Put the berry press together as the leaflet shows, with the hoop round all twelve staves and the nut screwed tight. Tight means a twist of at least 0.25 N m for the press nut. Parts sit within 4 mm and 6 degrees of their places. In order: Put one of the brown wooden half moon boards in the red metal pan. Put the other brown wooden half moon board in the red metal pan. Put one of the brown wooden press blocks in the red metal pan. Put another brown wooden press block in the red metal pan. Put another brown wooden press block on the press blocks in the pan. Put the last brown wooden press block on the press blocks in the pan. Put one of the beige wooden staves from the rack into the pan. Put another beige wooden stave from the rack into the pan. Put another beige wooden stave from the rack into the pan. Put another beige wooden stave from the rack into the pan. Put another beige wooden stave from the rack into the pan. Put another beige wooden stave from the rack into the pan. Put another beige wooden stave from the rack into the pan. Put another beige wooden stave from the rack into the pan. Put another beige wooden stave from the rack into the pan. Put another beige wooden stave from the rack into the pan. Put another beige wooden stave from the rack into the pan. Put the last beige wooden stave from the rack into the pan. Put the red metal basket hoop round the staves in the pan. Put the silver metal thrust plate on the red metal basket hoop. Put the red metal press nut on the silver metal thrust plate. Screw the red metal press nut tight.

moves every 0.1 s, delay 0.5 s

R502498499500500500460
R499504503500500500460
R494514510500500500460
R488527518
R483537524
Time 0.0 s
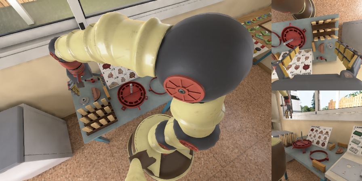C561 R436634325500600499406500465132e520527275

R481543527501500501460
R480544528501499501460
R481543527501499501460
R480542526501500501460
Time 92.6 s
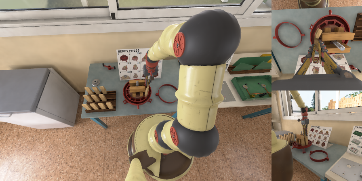C561 R522681365499600499400499497010e533536296

hold
hold
hold
hold
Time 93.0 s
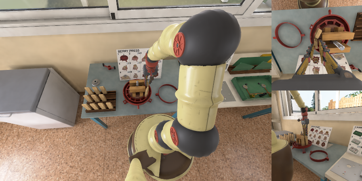C561 R522681365499600499400499497019e533536296

R500486499
R499473498501500500513
R495460497501503500500
R489456494500507500500
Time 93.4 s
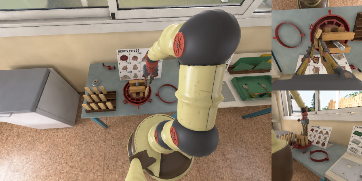C561 R522681365499600499400499497019e533536296

R474465489499515500500
R461482482499522500500
R454499478499526500500
R453509477500527500500
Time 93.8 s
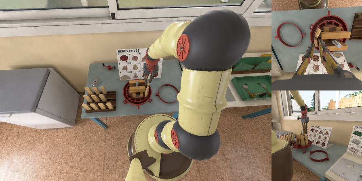C561 R521672364499600500400499498019e534533288

R453514476500528501500
R453515477500528502500
R454514477499528502500
R454514477499528502500
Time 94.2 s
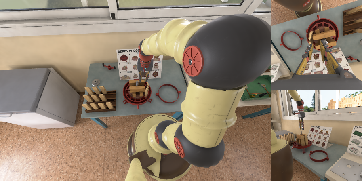C561 R507663359500600500403500526032e532530281

R454513477500528501500
R454514476500527501500
R454515476500527502500
R454516477500527502500
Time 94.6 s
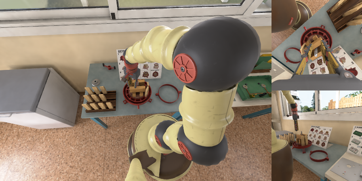C561 R487669351500600500421500561032e527532282

R456515478499527502500
R459514479499525502500
R465511482500521502500
R472509485500517501500
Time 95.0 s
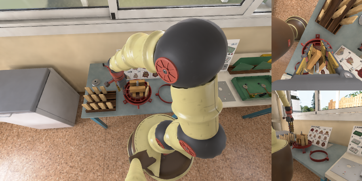C561 R468675342501600500450500587032e519534285

R480506489500513501500
R487504493499509502500
R494502496499505502500
R499500498500502501500
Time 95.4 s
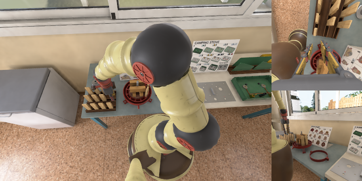C561 R452681334500600501482500598032e509537287

hold
hold
R501508500
R501517500
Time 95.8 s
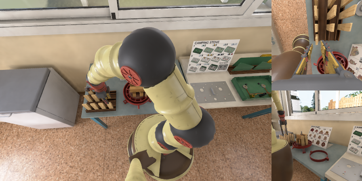C561 R445684331499600500496500600032e505539288

R500522500
R499519500500501500468
R500515499
R501511499
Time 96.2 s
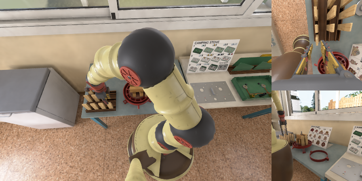C561 R445685332499600501497499600032e504539289

hold
R502500500
hold
hold
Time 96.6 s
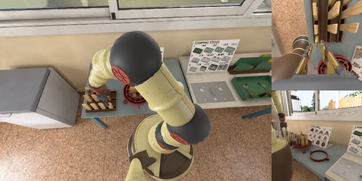C561 R445694331500600500497500600032e499543292

hold
R500486499
R501471499
R505456502500501501500
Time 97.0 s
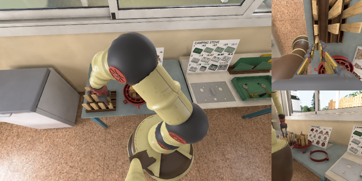C561 R445696331500600500498500600011e498544293

R512450504500503500500
R518448510500507500500
R524451516499510499500
R531458521499512499500
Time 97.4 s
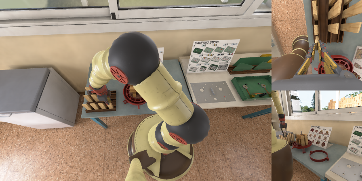C561 R445690331499600500498500600010e501542290

R537464524500513499500
R541466524500514499500
R543465524500515499500
R543467524500516499500
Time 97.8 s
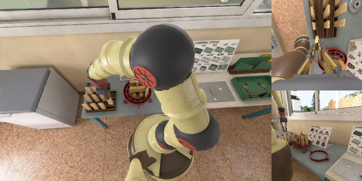C561 R451670336498600500506500600010e514534284

R542468525500515498500
R541469524500515498500
R541470524501515499500
R543471525501516499500
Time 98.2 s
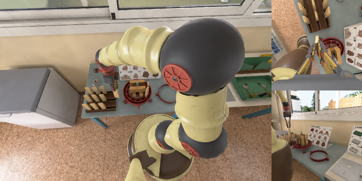C561 R467656345498600500526501597010e526530278

R544472527500516499500
R546481528500517498500
R549491529500518498500
R550499530500518499500
